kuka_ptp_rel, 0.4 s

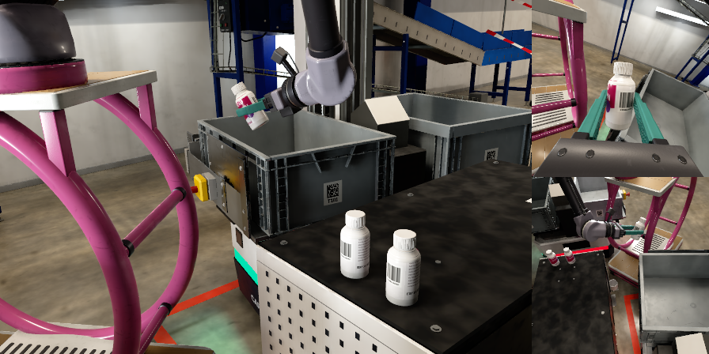R joints 7 70 31 103 4 76 -1, 540 196 906, -78 55 -30, 51 84 19, 44. Camera 755 -798 1073, -18 93 -31, 98 17 -5

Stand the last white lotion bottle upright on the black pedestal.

PTP_REL {A1 10.72, A2 2.71, A3 0.80, A4 5.07, A5 8.11, A6 -2.74, A7 -4.70}
GRIP(38.0)
